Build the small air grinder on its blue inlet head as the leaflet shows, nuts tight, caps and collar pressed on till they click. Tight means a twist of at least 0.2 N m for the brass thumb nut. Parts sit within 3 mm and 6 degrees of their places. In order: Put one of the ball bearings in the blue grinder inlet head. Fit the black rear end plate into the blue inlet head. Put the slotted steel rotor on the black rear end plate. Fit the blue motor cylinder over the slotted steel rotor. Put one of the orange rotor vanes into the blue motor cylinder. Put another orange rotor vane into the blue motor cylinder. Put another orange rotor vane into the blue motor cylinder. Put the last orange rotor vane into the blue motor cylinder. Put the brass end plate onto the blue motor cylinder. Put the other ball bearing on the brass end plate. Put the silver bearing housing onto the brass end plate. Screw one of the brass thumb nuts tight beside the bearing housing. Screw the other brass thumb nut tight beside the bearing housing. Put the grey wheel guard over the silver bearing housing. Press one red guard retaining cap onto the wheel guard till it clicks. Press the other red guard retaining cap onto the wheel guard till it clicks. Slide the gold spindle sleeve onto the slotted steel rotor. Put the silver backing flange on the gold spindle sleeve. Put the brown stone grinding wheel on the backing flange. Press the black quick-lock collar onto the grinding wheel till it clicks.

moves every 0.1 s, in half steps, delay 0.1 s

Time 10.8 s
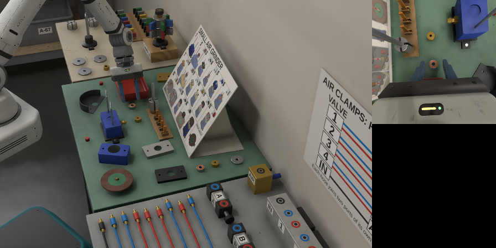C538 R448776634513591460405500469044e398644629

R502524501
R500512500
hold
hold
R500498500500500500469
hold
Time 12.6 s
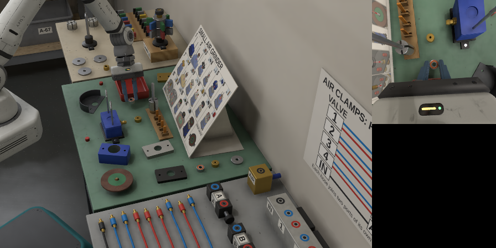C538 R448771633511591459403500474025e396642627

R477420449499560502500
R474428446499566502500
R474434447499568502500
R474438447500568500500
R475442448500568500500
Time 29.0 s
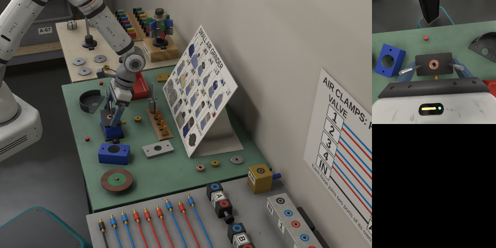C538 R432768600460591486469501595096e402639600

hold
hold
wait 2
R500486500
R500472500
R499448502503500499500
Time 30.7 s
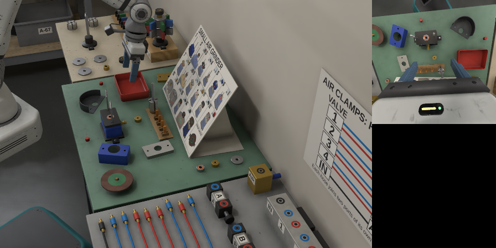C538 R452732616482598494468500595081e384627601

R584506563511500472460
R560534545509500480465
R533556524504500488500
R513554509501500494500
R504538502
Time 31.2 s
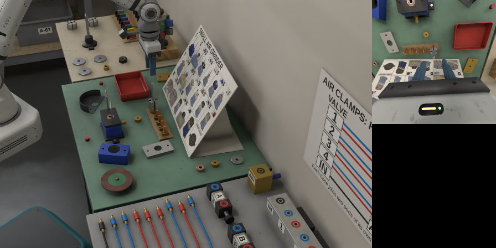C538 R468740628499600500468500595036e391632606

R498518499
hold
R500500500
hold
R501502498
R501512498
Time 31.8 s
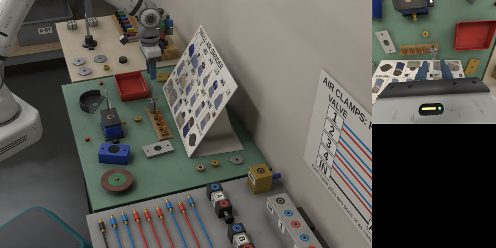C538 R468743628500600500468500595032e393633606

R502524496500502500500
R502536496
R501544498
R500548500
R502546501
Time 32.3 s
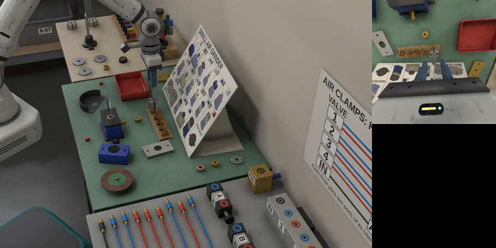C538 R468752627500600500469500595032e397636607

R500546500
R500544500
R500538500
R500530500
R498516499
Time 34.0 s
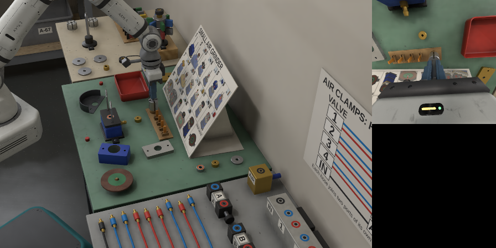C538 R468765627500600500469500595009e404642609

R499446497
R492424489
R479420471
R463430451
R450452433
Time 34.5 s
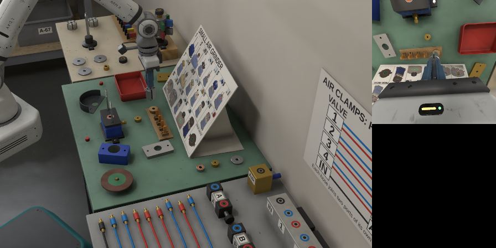C538 R466749623500600500469500595009e395634606

R438472424
R427482429499500502500
R419484439
R410486452
R409492463
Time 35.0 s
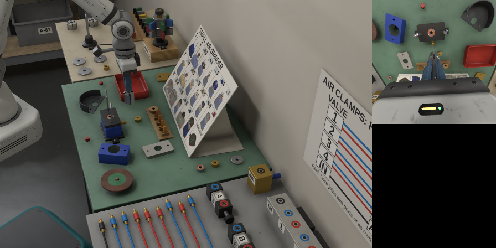C538 R447742605500600500469500595009e378624597

R427510475
R452530484
R477536492
R492528498
R498514499
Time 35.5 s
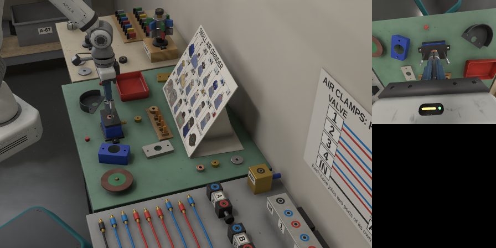C538 R433748600500600500469500595009e369621594

R500504500
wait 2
R500500500
R500504500
R500508500500502500500
R500506500
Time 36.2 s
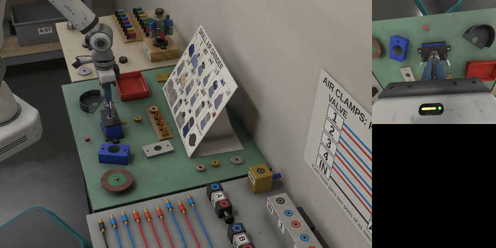C538 R433750600500600500469500595009e371621594

R500504500
R498504499
R498506499
R500504500
R500504500
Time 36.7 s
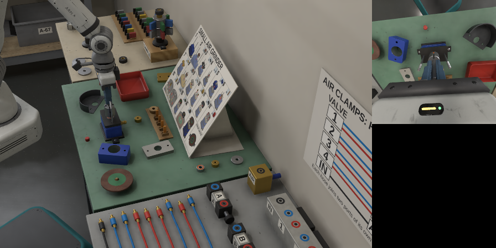C538 R433752600500600500469500595009e373622594

R500506500
R500506500
R500504500
R500502500
R500502500
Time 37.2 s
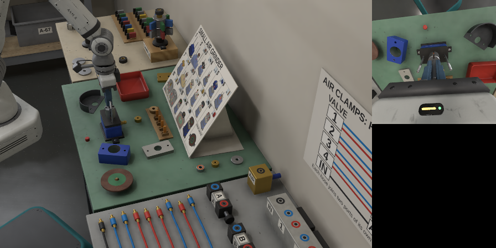C538 R433753600500600500469500595009e374623595

hold
hold
R500504500500500500514
hold
R500500500
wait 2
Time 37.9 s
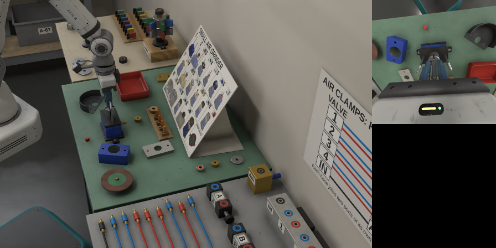C538 R433754600500600500469500595022e375623595

hold
hold
hold
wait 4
R500488500
R500472500
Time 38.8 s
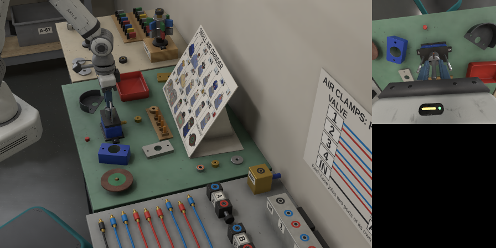C538 R433753600500600500469500595023e374623595

R500448500
R500428500
R500410496
R499404488499504502540
R505408469498512508540
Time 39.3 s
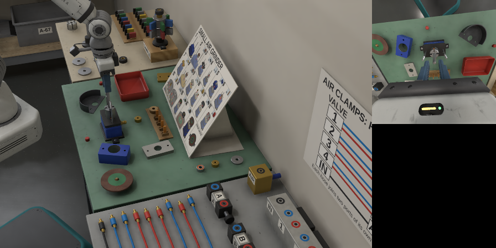C538 R433735600500600500470500595023e362619593

R510422447496518512540
R513450423496524516540
R515480408497530519540
R516508402498534521534
R516528406499532520500
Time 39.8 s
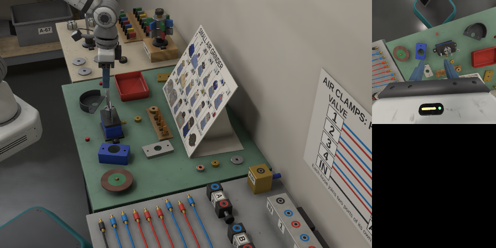C538 R436721582487599499491499600055e360619590

R514552419498528517500
R512572434500522513500
R509588457500514509500
R503598477500508504500
R500602491
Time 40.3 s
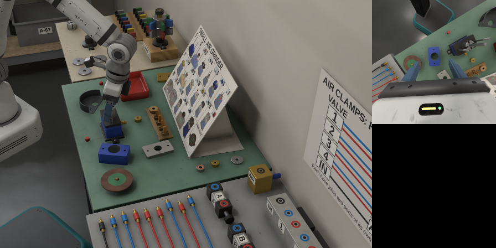C538 R439739565475597503511499599075e380625581

R501600498
R500594500
R500582500
R500558500
R500536500
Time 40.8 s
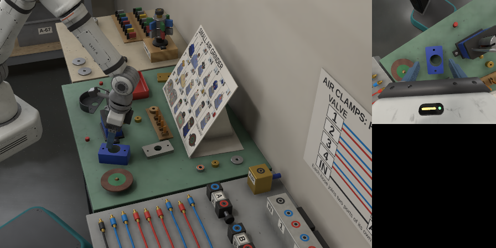C538 R439763564474597503512500599075e395634577

R498516499
hold
hold
hold
R501508503
R501518503499502502500
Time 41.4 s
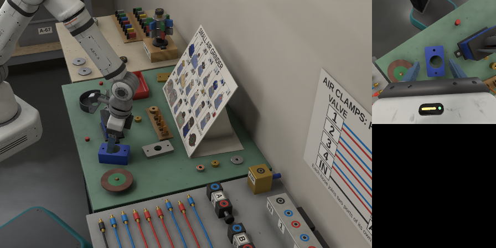C538 R439766564475597503512500599075e398636576

R501528503
R501534503
R501530503
R500522500
R500512500
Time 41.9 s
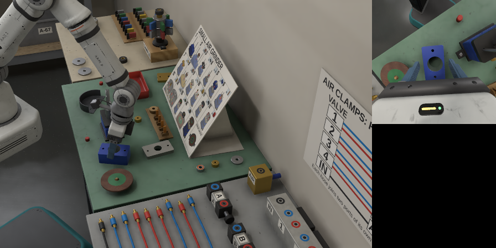C538 R439773565474596503513500599075e403640575

R500504500
hold
R500498500500500500468
hold
hold
hold
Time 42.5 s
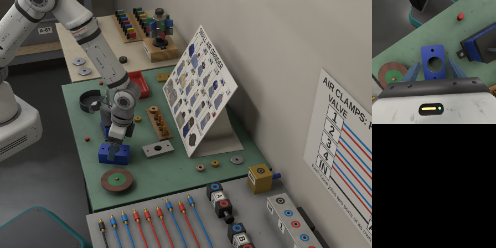C538 R439775565474596503513500599070e404641575

hold
hold
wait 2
R500488500
R500474500
R500448500
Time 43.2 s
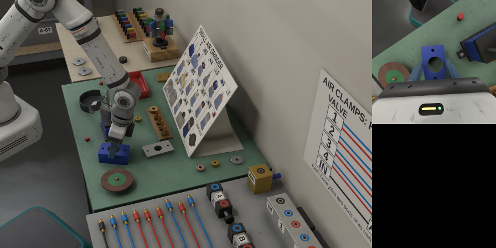C538 R439774565474596503513500599056e403641575

R499424502500502500500
R499406506500506500500
R497400510500508500500
R497398514500512500500
R498400521500518500500
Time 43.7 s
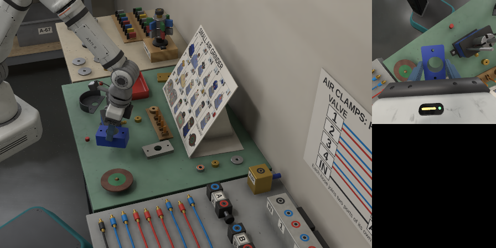C538 R439754566474597504516500599056e391631579

R494402533500528500500
R491408543500538500500
R489420555501550498500
R489436569503560499500
R487456575502566501500
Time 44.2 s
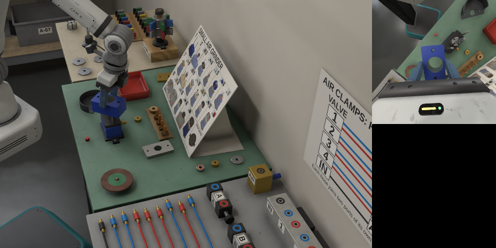C538 R437730576477597511545500589056e374623584

R487472575502568501500
R487480575500568500500
R488488573500566500500
R491506556501552498500
R495524536503534499500
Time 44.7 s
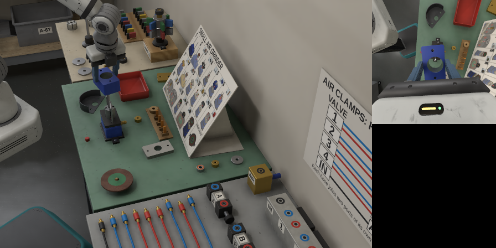C538 R433722596488597522589501546056e361619590

R498532517502518501500
R501526507
R499514502
hold
hold
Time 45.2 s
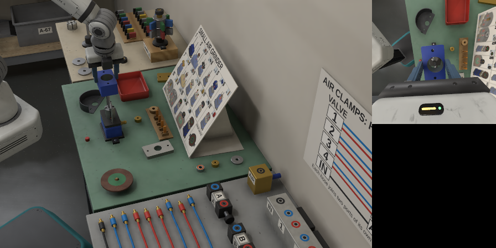C538 R433729601492597524595500531056e361619590

hold
hold
R500502500
R500506500
R502508501
R500508500
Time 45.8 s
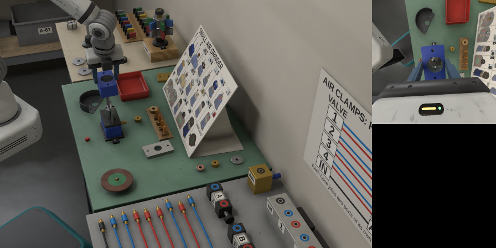C538 R433730601492597524595500531056e362619590

R500510500
R500510500
R500508500
R498508499
R498508499
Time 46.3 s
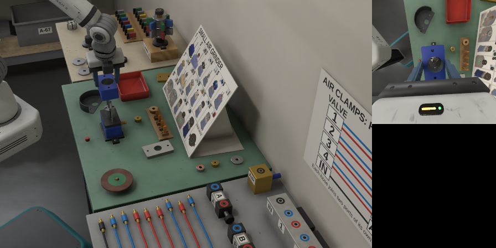C538 R433733601492597524595500531056e364619590

R500508500
R500506500
R500504500
R500504500
R500504500
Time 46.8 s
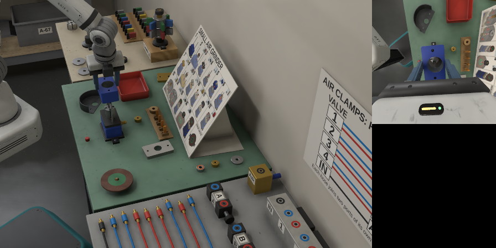C538 R433736601492597524595500531056e366620590

R500504500
R498502499
R498502499
R500504500
R500504500
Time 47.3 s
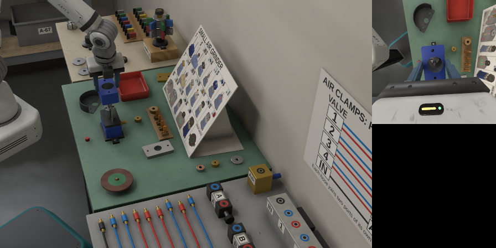C538 R433737601492597524595500531056e367620590

R500502500
R498500499
R500500500
hold
R500498500
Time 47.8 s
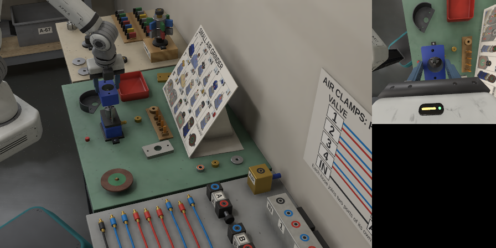C538 R433739601492597524595500531056e368620590

hold
hold
R501508498
R501520498
R500530500
R498536499
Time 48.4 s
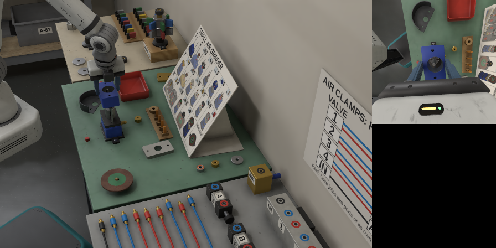C538 R433741601492597524595500531056e370621590

R498538499
R500538500
R500538500
R500538500
R501530498
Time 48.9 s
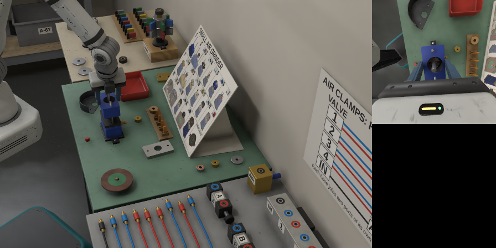C538 R433752601492597524595500531056e378624589

R501522498
R498516499
R498512499
R500504500
R500504500500500500514
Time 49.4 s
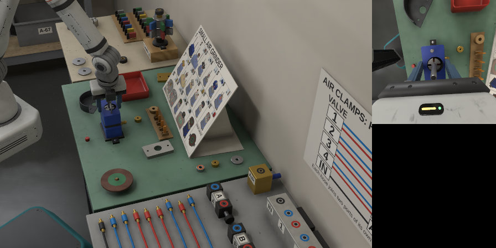C538 R433759601492597524595500531056e383626589

R500504500501500498510
hold
hold
hold
hold
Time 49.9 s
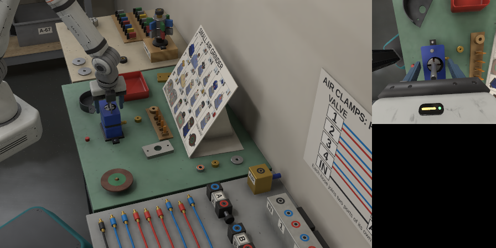C538 R433759601492597525595500531070e384627589

hold
hold
hold
hold
R500486500
R500468500
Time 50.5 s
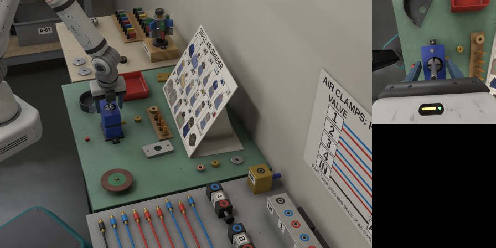C538 R433759601492597525595500531066e384627589

R498442499499500502500
R500420500
R504402502500496500500
R509400505498486499460
R528426511494464499460
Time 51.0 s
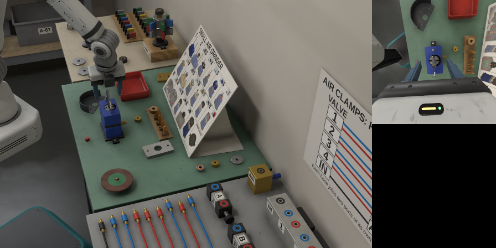C538 R433742601492597524595500532066e371621590

R549462519490442497460
R560504523489430494461
R559530525490428493500
R558546524493428492500
R560554523494428490500
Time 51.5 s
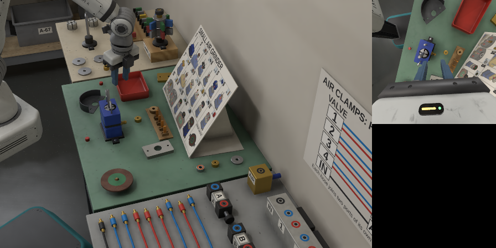C538 R445735606487599511566501575029e377623594

R562558524495428488500
R562558524496428486500
R562558524498428487500
R561560526500430487500
R554564522502438488500
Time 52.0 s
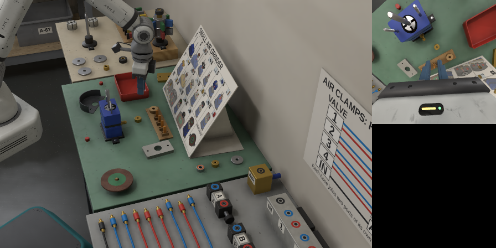C538 R461750612493600500504501600017e394633600

R543562518500452491500
R524550510501474494500
R507536504
R498518499501498498500
R498504499500500500500
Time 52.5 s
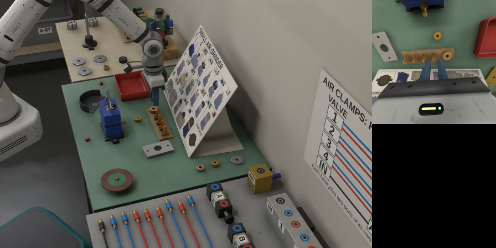C538 R471765616500600500469500595017e405641604

R500500500
hold
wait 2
R501506498
R504514497
R504526497
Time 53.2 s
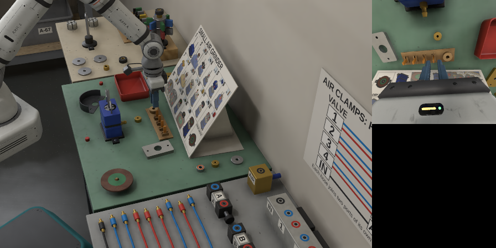C538 R471766616500600500469500595017e406642604

R503532499
R501530498
R500520500
R500510500
hold
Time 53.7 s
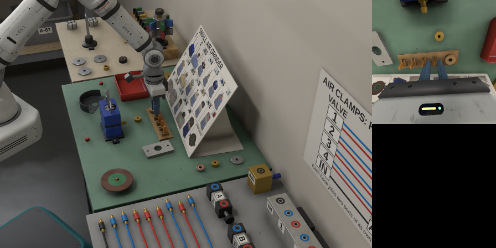C538 R471773616500600500469500595017e409646604

hold
R500498500501500498483
hold
hold
hold
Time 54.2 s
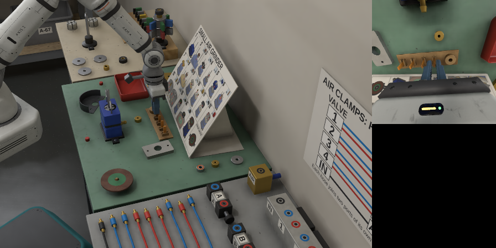C538 R471773616501600500469500595007e409646604

hold
hold
R500488500
R498470499
R496442498
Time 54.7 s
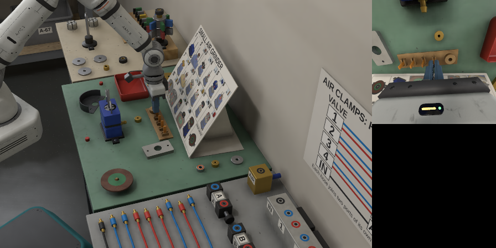C538 R471772616501600500469500595003e409645604

R491420495
R478406491
R462404487
R449406482
R441410478
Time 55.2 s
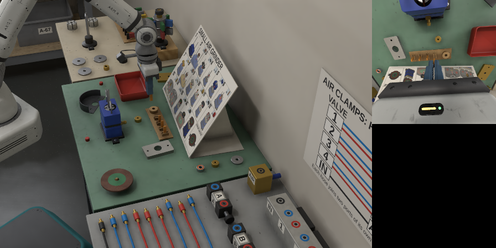C538 R465749613501600500469500595003e395634601

R436416475
R433418473
R431420472500500504500
R429422471
R427426471
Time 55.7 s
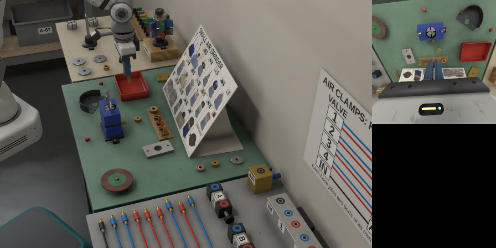C538 R448726606500600500469500595003e371621596

R423436470
R423472470
R433514473
R461560484
R488590493
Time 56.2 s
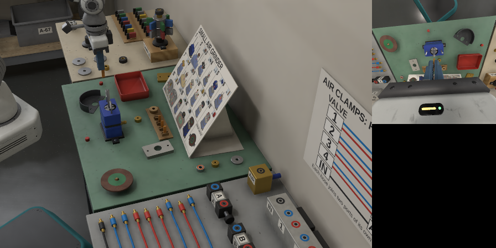C538 R429719599500600501469499595003e348617592

R500590500
R502576501
R500564500
R500558500
R500546500
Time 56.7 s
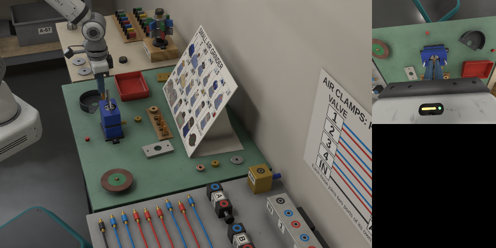C538 R428741599499600500469499595003e360618593

R500534500
R500516500
R500504500
hold
hold
